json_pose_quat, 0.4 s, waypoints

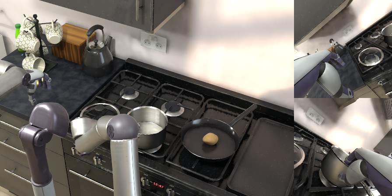R 529 -150 98, 27 -38 -88, 53 -71 47, 3, tips 17 43 137, 24 64 137, 5 61 138, -14 72 134. L 568 210 243, 13 -5 -99, -94 32 -14, 79, tips 16 -3 137, 27 -99 138, 6 -99 138, -16 -100 134. Camera -685 -311 1272, 78 6 -63, 9 -100 2
{"right": {"position": [0.529, -0.150, 0.098], "rotation": [0.230, 0.921, 0.306, 0.071], "gripper": 0.003, "thumb": [0.017, 0.043, 0.137], "index": [0.024, 0.064, 0.137], "middle": [0.005, 0.061, 0.138], "ring": [-0.014, 0.072, 0.134]}, "left": {"position": [0.568, 0.210, 0.243], "rotation": [0.041, -0.581, 0.811, -0.058], "gripper": 0.079, "thumb": [0.016, -0.003, 0.137], "index": [0.027, -0.099, 0.138], "middle": [0.006, -0.099, 0.138], "ring": [-0.016, -0.100, 0.134]}}

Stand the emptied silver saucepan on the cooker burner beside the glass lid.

{"right": {"position": [0.529, -0.150, 0.104], "rotation": [0.230, 0.921, 0.305, 0.071], "gripper": 0.000, "thumb": [0.021, 0.076, 0.121], "index": [0.023, 0.046, 0.130], "middle": [0.005, 0.051, 0.133], "ring": [-0.014, 0.067, 0.133]}, "left": {"gripper": 0.080, "middle": [0.005, -0.099, 0.138]}}
